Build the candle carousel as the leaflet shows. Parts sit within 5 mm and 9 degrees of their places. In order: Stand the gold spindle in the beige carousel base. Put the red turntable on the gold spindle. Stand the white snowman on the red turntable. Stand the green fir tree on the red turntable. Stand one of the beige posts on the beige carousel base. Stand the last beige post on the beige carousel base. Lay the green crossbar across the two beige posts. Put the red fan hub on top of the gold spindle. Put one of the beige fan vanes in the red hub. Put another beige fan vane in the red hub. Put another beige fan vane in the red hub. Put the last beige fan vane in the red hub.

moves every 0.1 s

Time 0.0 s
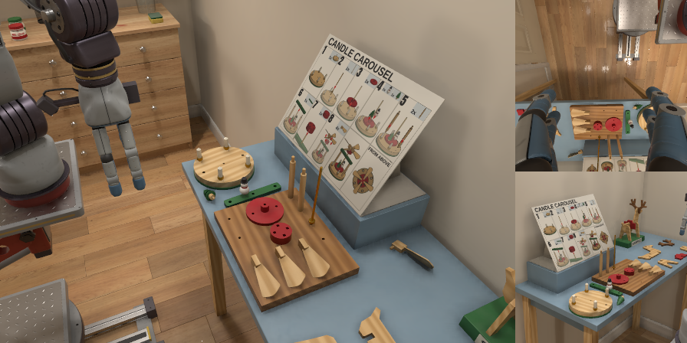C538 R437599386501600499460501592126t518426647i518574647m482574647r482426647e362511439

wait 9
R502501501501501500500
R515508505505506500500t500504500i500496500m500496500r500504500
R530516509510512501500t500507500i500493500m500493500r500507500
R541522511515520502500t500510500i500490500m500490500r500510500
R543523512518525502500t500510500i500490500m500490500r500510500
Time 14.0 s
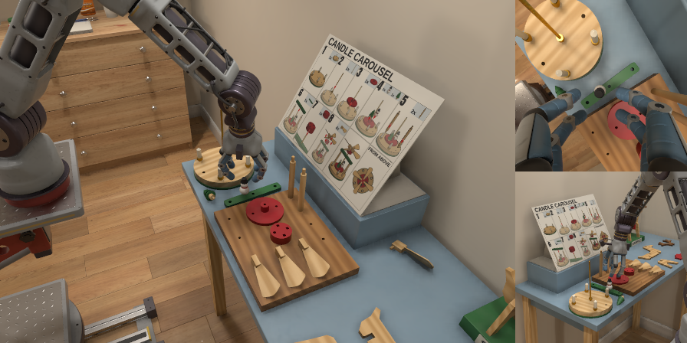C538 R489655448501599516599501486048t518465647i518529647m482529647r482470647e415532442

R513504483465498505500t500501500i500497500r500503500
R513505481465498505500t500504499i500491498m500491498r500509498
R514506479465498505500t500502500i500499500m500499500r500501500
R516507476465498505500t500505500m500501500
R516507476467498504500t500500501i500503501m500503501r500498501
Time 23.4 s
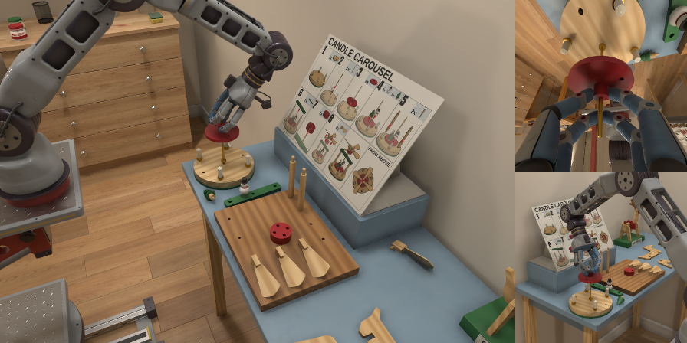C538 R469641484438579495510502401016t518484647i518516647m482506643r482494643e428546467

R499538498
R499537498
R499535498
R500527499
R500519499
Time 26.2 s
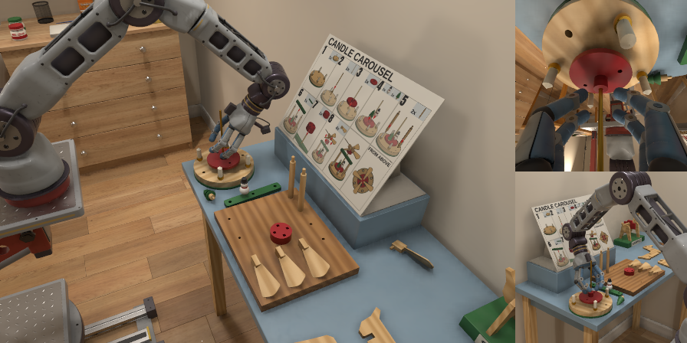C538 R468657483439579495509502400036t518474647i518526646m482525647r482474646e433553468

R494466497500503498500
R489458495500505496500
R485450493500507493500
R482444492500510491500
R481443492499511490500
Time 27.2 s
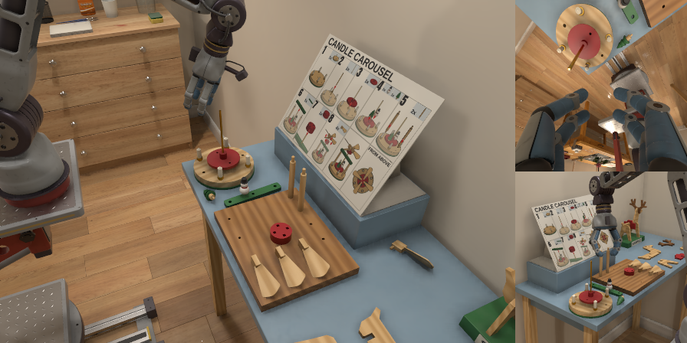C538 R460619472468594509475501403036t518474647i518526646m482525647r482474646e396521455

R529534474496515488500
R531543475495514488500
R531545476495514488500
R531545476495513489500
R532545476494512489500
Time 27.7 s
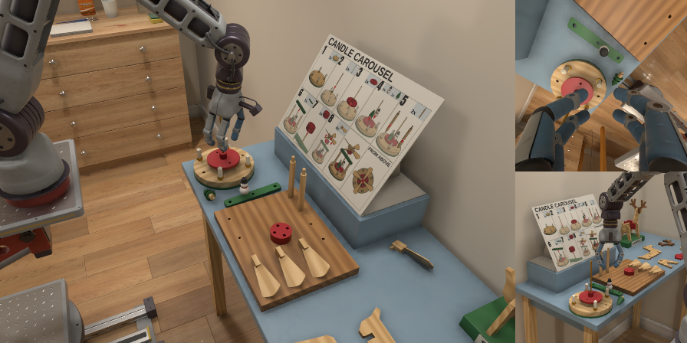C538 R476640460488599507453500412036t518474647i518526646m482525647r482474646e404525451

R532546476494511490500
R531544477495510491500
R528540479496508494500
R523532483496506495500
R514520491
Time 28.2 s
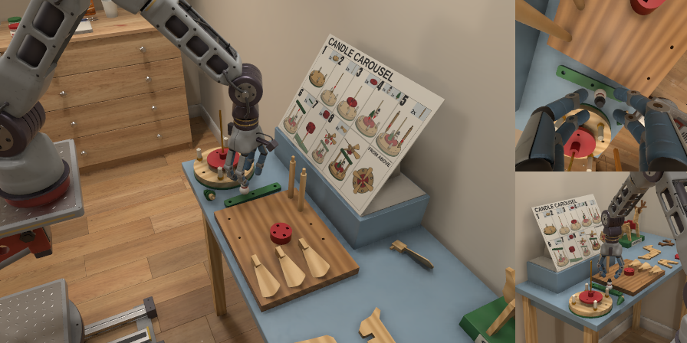C538 R490659450500600500440500420036t518474647i518526646m482525647r482474646e418534449

R506508496
hold
hold
hold
R500511501
R500521501
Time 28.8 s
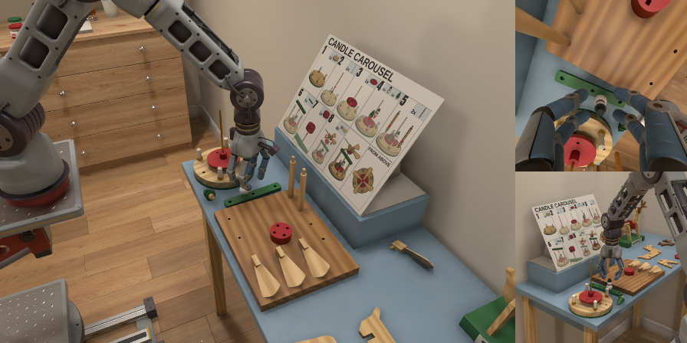C538 R491662449501600500440500420036t518474647i518526646m482525647r482474646e420536449

R500524501
R500516500
R500509500
hold
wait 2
Rt500504500i500497500m500497500r500503500
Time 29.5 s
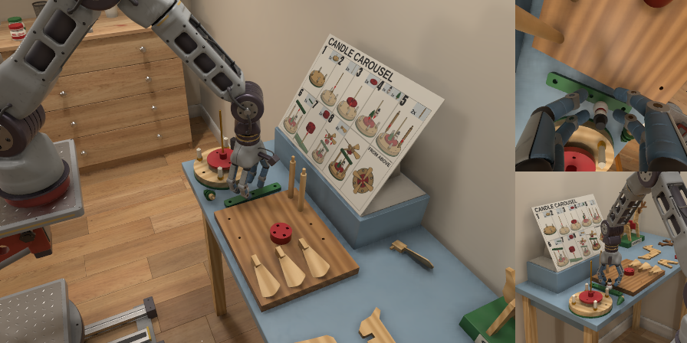C538 R491668449501600500440500420036t518474647i518526646m482525647r482474646e424539449

Rt500507500i500493500m500493500r500507500
Rt500510500i500490500m500490500r500510500
Rt500505500i500489500m500490500r500511500
Rt500505500i500495500m500495500r500505500
Rt500502500
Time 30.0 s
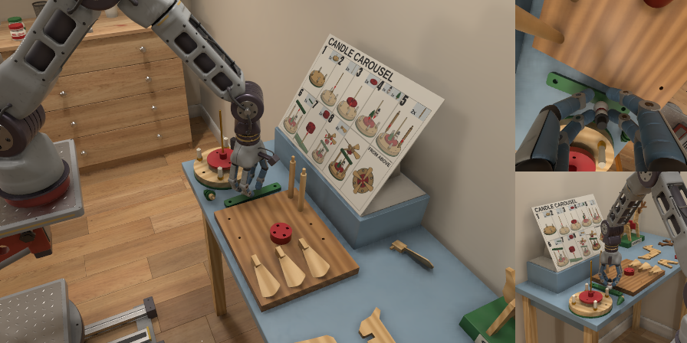C538 R491668449501600500440500420015t518484647i518515647m482516647r482484647e424539449

Rt500504499i500496498m500494498r500505498
Rt500507497i500491496m500489495r500511495
Rt500510496i500486494m500483493r500516493
Rt500508496m500484493
Rt500504498
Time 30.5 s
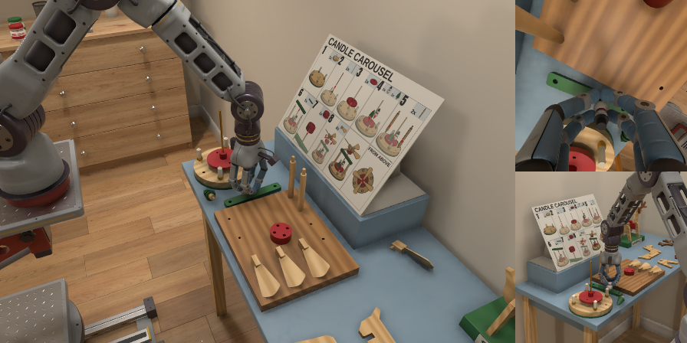C538 R491668449501600500440500420000t518493644i518505642m482514646r482485646e424539449

Rr500515494
hold
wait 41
R500497500
R500492500
R500488500
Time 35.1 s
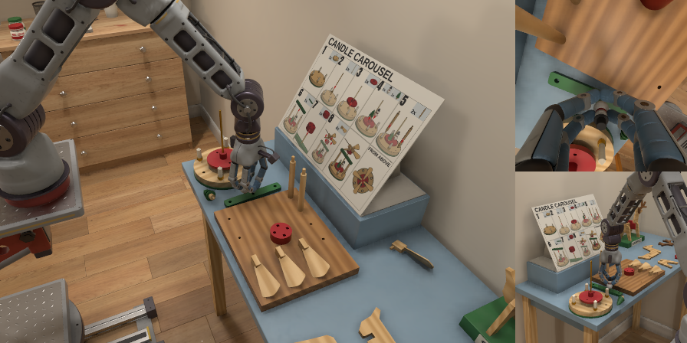C538 R491666449501600500440500420000t518493643i518505642m482514646r482485646e423538449

R500486500
R501488500
hold
R500498500
hold
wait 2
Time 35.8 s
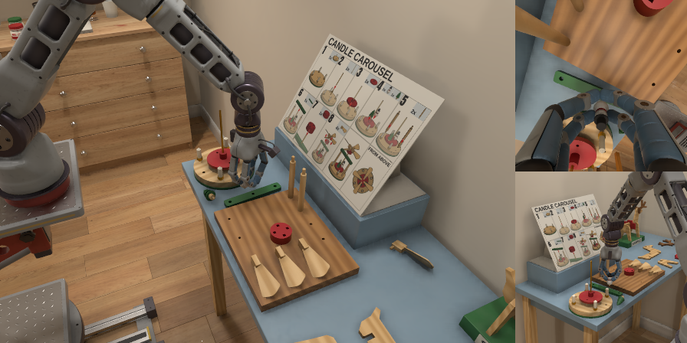C538 R491662449501600500440500420000t518493643i518505642m482514646r482485646e421536449

R494496511500503500500
R488492524500507500500
R482487537500511500500
R480486542500514500500
R479486543500514500500
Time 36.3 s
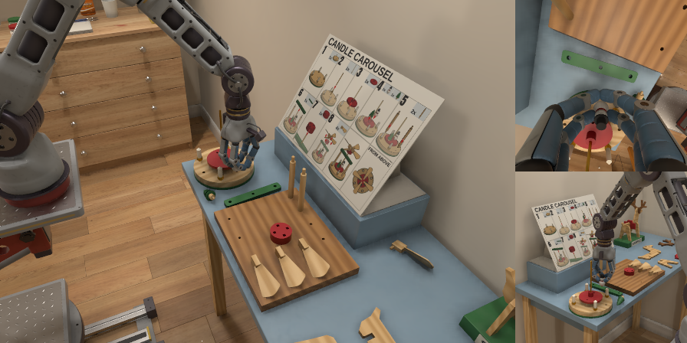C538 R484657464501600500428500430000t518493643i518505642m482514646r482485646e415532455

R482490537500512500500
R487499526500508500500
R492506515500504500500
R496507507500502501500
hold
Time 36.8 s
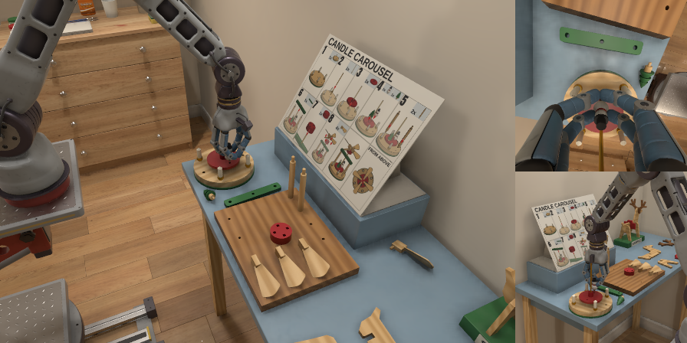C538 R479657474501600499421500438000t518493643i518505642m482514646r482485646e411530460

hold
hold
R501503500501499501500
R502505500502499502500
R501506500503499502500
R500504500
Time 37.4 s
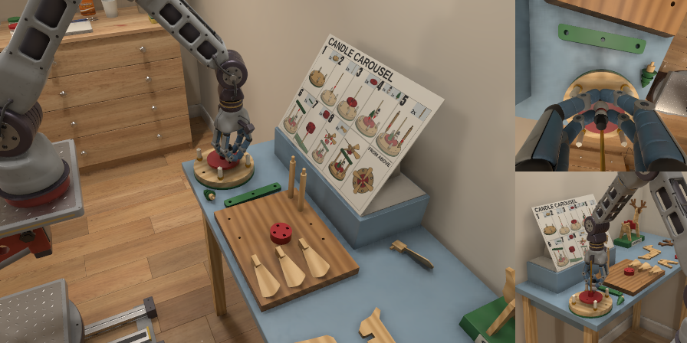C538 R479659474499600501422500438000t518493643i518505642m482514646r482485646e413531460

R500505499
R500505500
hold
hold
hold
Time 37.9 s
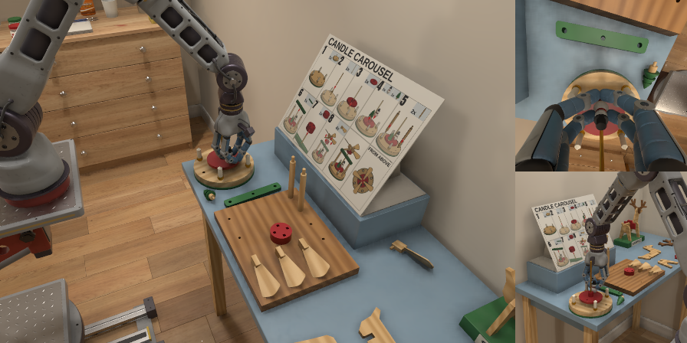C538 R479660474498600502422500437000t518493643i518505642m482514646r482485646e414532460

hold
hold
hold
R501502499499500501500
R501504499499501502500
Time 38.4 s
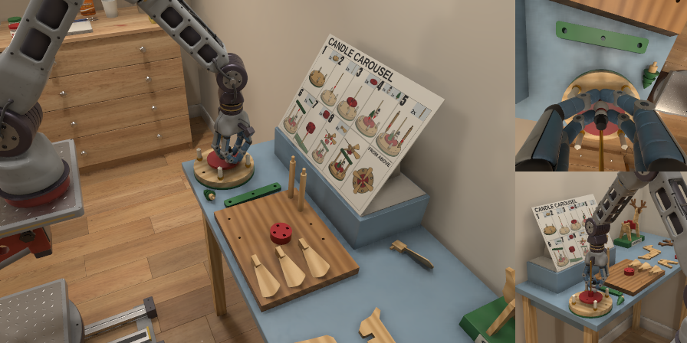C538 R479661474498600502422500437000t518493643i518505642m482514646r482485646e414532460

hold
hold
hold
R500501500
Rt500501500i500498499m500487495r500513495
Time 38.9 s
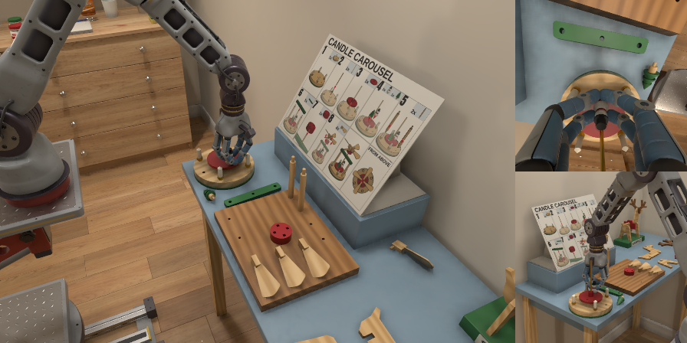C538 R479661474497600501422498438000t518493643i518505642m482514646r482485646e415533460

Rt500494502i500506502m500496498r500504498
Rt500486503i500516504m500507500r500494500
Rt500484503i500519504m500510501r500490501
Rt500489501m500511501r500490501
Rt500495500m500507501r500494501
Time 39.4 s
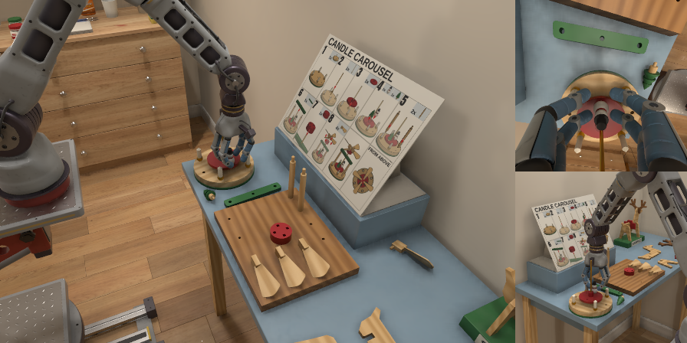C538 R479662474497600501422498438029t518477647i518522646m482523647r482477647e415533460

Rm500502500r500498500
hold
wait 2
R500494500
R500484500
R498475497
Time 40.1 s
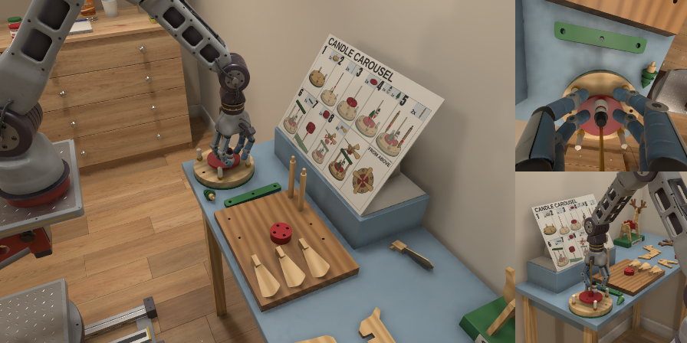C538 R479659474497600501422498438033t518475646i518525647m482525647r482475647e414532460

R496471493500500499500
R490472483499501497500
R483477469498502495500
R477489459498502493500
R476505456498502492500
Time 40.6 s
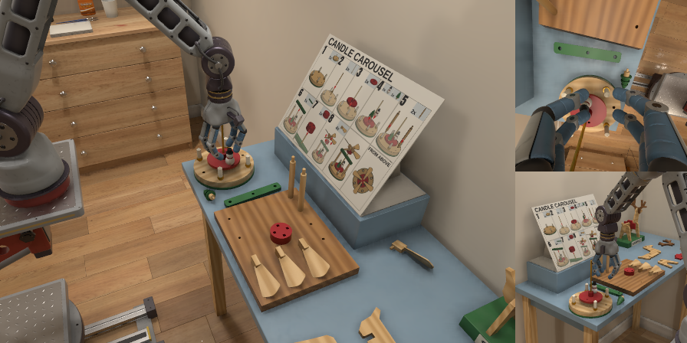C538 R473648463503600500420502440033t518475646i518525647m482525647r482475647e401523454

R478524462497503493500
R484539472497503493500
R489544482497502494500
R492538489498501496500
R495526493499501498500
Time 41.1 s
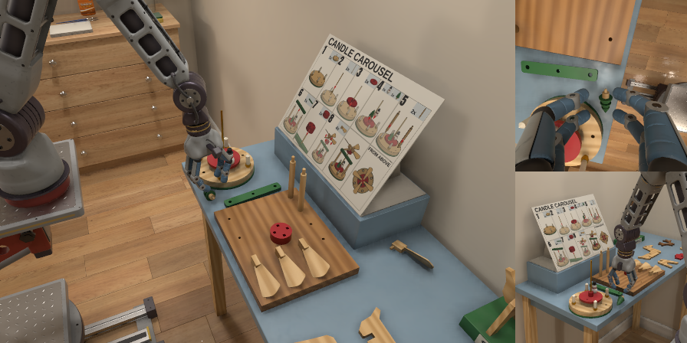C538 R466664450514599496419509442034t518475646i518525647m482525647r482475647e404525450

R498512497
hold
hold
R500500500
R500502500
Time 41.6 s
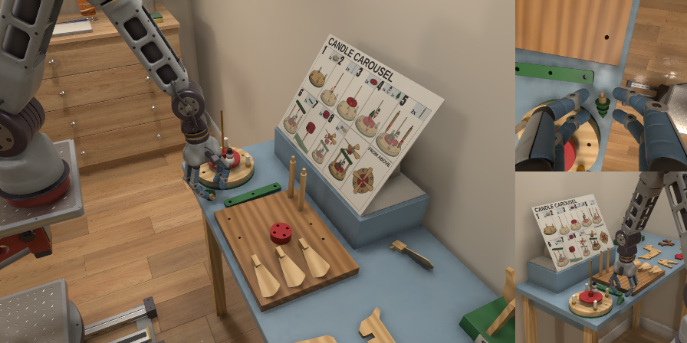C538 R465667449515599495419509443034t518475646i518525647m482525647r482475647e406526450

R500512500500500499500
R501521499
R500524499
R500517500
R500510500
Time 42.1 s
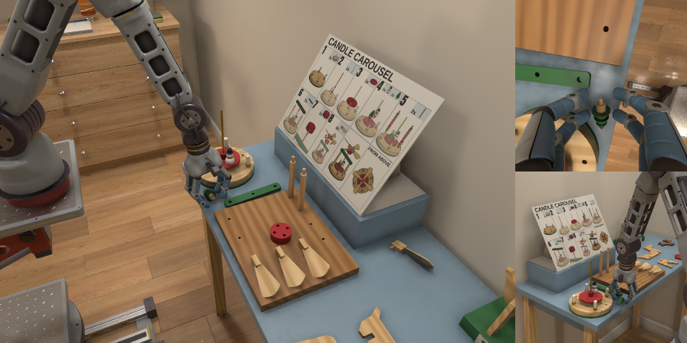C538 R466676449515599495419510443034t518475646i518525647m482525647r482475647e412530450

hold
hold
hold
R500499501
R500498501
hold
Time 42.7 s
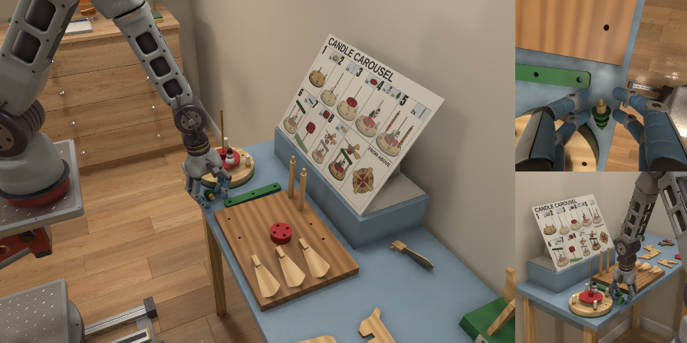C538 R466676449515599495419510443034t518475646i518525647m482525647r482475647e413530450

hold
hold
Rt500503500i500496500m500497500r500504500
Rt500507500i500493500m500493500r500507500
Rt500510500i500490500m500490500r500510500
Rt500505500i500495500m500495500r500505500
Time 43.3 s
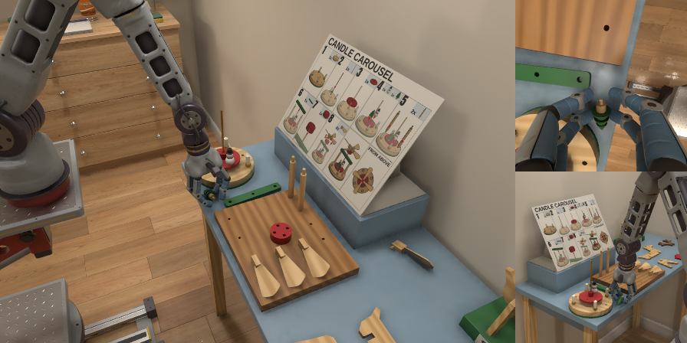C538 R466676449515599495419510443018t518483647i518517647m482518647r482482647e413530450

Rt500504500i500495500m500495500r500505500
Rt500501499i500496498m500495498r500505498
Rt500505498i500491496m500489496r500511496
Rt500509496i500487494m500484493r500516493
Ri500489495m500483493r500517493
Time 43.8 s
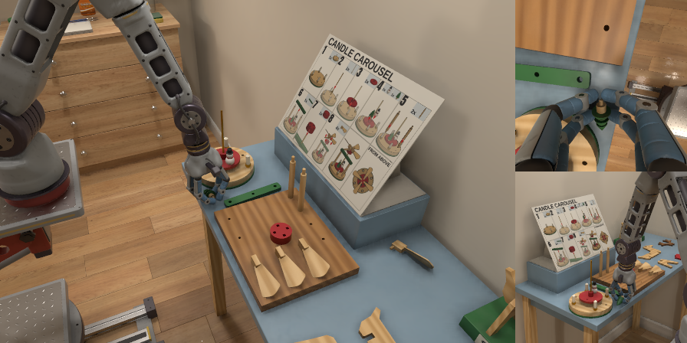C538 R466676449515599495419510443000t518491644i518506642m482517646r482483646e413530450

Ri500493497
Rm500484494
Ri500497499
R500497500
R500492500
R500488500
R500486500
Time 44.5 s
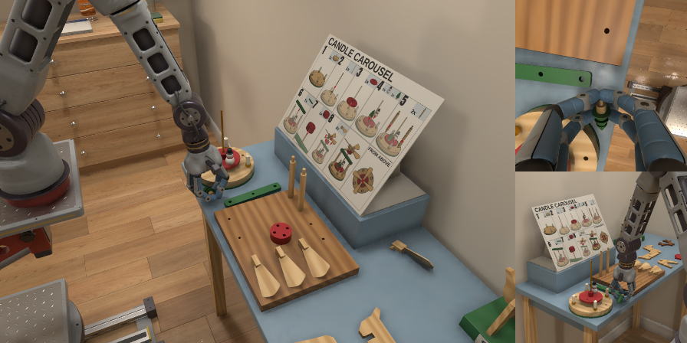C538 R466673449516599495419510443000t518492643i518505642m482517646r482483646e411529450

R500487500
hold
hold
hold
hold
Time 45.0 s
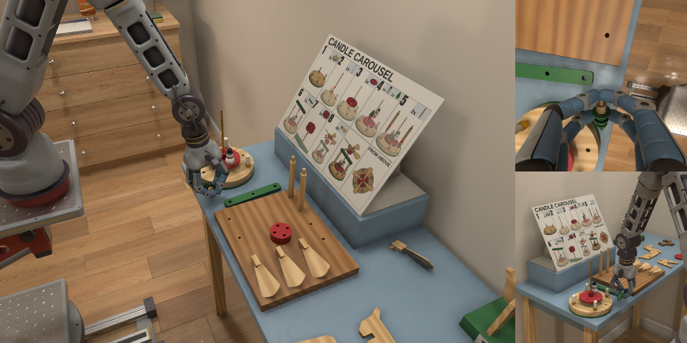C538 R466670449515599495419510443000t518492643i518505642m482517646r482483646e408527450

R513497493500494501500
R527494485500488502500
R541491477500479503500
R546491474499472504500
R550492472498467504500
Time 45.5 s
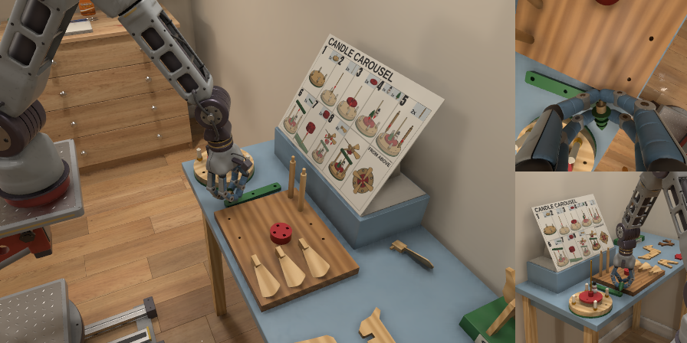C538 R482666440512599498440506420000t518492643i518505642m482517646r482483646e413531445

R549495473498466504500
R547498475498469503500
R543501477498474502500
R531506483498483501500
R519510489499491500500
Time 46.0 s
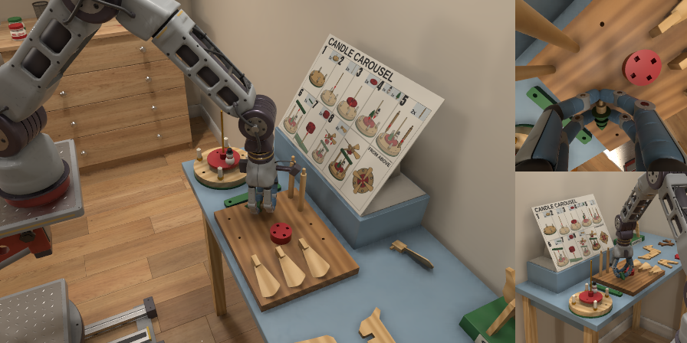C538 R502667428507600499479501402000t518492643i518505642m482517646r482483646e426542438

R508508496
hold
hold
R500500500
hold
R501502500499500500500
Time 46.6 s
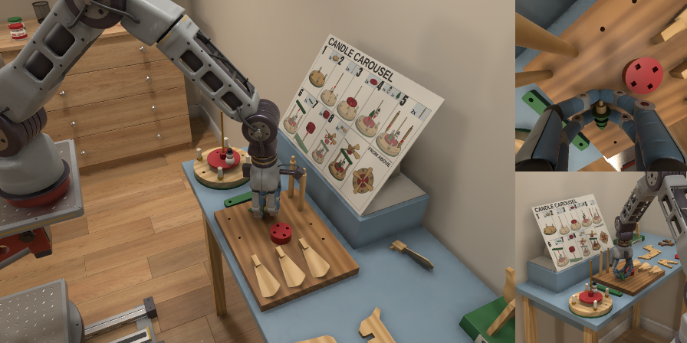C538 R503668428508600499480501402000t518492643i518505642m482517646r482483646e428544438

R501504500499500501500
R501505501
R500504500499500501500
R499503500
hold
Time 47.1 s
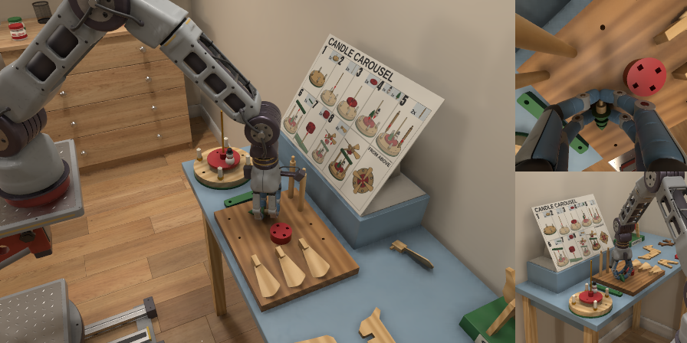C538 R503670428506600498480499402000t518492643i518505642m482517646r482483646e429545438

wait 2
Rt500501500i500499500m500486495r500514495
Rt500494501i500507502m500495497r500506497
Rt500487503i500516504m500504500r500496500
Rt500486503i500518504m500507500r500493500
Rt500490502m500507501r500492501
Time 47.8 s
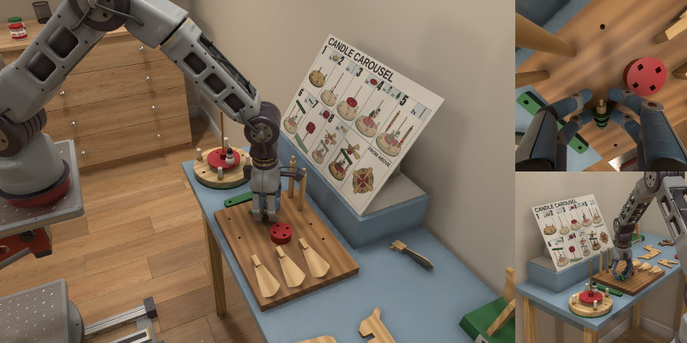C538 R503670428506600498480499402025t518479646i518520646m482521646r482479646e429545438

hold
Rm500502500r500498500
hold
hold
hold
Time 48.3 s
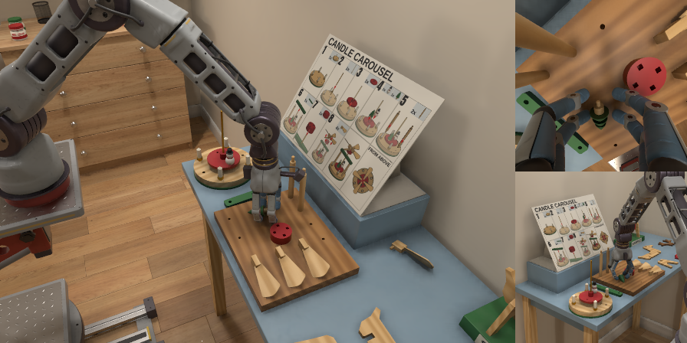C538 R503670428506600498480499402032t518476647i518524646m482524646r482476646e429545438

R500496500500500498500
R498490501500500495500
R496486501499500488500
R493488501499501478500
R492492501498501472500
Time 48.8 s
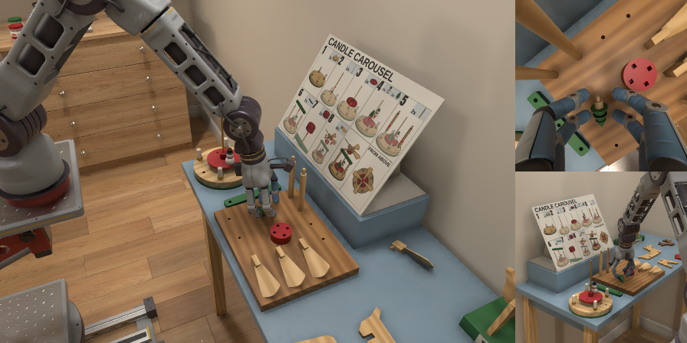C538 R502666428527596496480502402032t518476647i518524646m482524646r482476646e422538439

R491494502497501473500
R493495503497501475500
R493495502496501473500
R492496501494501470500
R491496502492501468500
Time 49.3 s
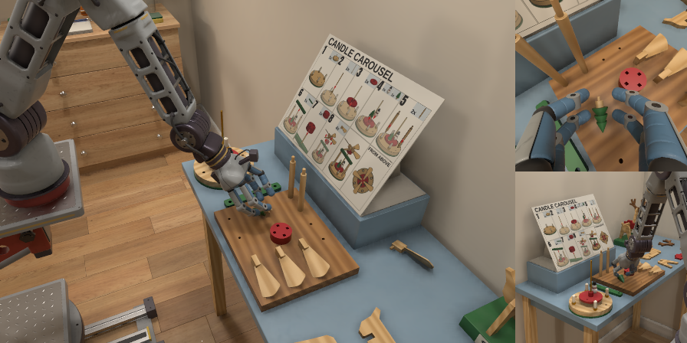C538 R499662429568572489480504402032t518476647i518524646m482524646r482476646e415532440

R491496502491500468500
R492495502491501470500
R492495502491501474500
R494495502493500481500
R497498501496500489500
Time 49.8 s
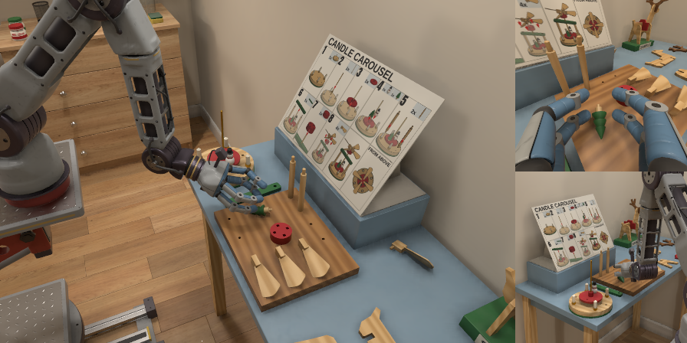C538 R496659430591536481480499402032t518476647i518524646m482524646r482476646e426542442

hold
R501501501500500499500
hold
R500501500500499500500
R500505500500496499500
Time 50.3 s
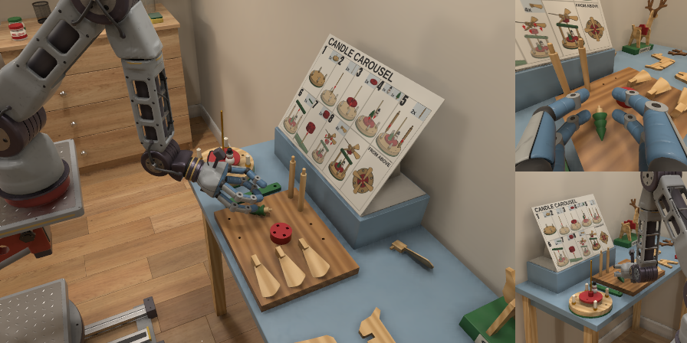C538 R496659430592535482481499402032t518476647i518524646m482524646r482476646e428544442

R499510501500493498500
R499515501500493497500
R499519501500494498500
R500518500
R500514499
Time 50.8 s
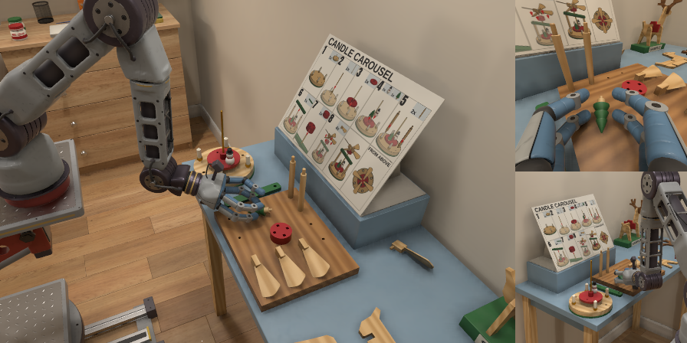C538 R496667431594532490490500401032t518476647i518524646m482524646r482476646e434552437

R500508500
hold
R500500500500500499500
hold
hold
